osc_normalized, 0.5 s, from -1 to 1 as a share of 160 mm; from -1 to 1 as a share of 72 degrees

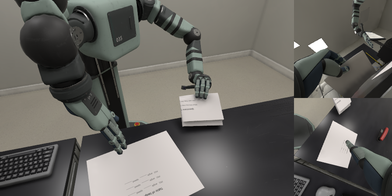R 353 -405 990, -50 -27 -82, 73 39 -57, 24, tips 47 87 62, 22 118 84, 3 129 85, -14 122 82. L 472 -30 876, 28 -93 -24, -8 23 -97, 2, tips 13 -34 103, 18 -47 105, 4 -49 104, -11 -44 103. Camera 627 -519 1258, -50 62 -60, 82 57 -9

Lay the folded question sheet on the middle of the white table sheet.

[0.000, 0.000, 0.000, 0.000, 0.000, 0.000, 0.41, 0.000, 0.000, 0.000, 0.000, 0.000, 0.000, 0.000, 0.000, 0.000, 0.000, 0.000, 0.000, -0.113, -0.424, 0.205, 0.015, 0.003, 0.037, 0.99, 0.000, 0.000, 0.000, 0.000, 0.000, 0.000, 0.000, 0.000, 0.000, 0.000, 0.000, 0.000]
